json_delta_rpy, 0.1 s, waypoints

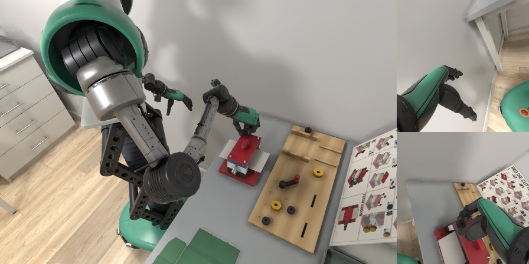R 385 -129 904, 0 0 -100, 100 -8 0, 13, tips 9 29 124, 24 56 125, 6 60 125, -9 40 58, -21 40 53. L 184 247 744, 0 0 -100, -100 0 0, 96, tips 15 12 123, 21 -106 124, 4 -106 125, -13 -107 122, -28 -104 102. Base. Camera 126 -722 1579, 10 69 -72, 97 -24 -9

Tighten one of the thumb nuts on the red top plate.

{"right": {"position": {"x": 0.9, "y": -2.6, "z": -0.2}, "rotation": {"roll": 0.0, "pitch": 0.0, "yaw": -6.5}, "grip": 0.00, "thumb": {"thumb_x": 12.0, "thumb_y": 39.8, "thumb_z": -19.7}, "index": {"index_x": -4.5, "index_y": -19.0, "index_z": -8.9}, "middle": {"middle_x": -1.3, "middle_y": -19.5, "middle_z": -10.4}, "ring": {"ring_x": 0.0, "ring_y": 0.7, "ring_z": -1.6}, "little": {"little_x": 0.2, "little_y": 0.6, "little_z": -0.9}}, "left": {"position": {"x": 0.4, "y": -0.3, "z": -0.1}, "rotation": {"roll": -0.1, "pitch": 0.1, "yaw": 0.1}}, "base": {"forward": 0.0, "left": -0.3, "turn_left": 0.0}}
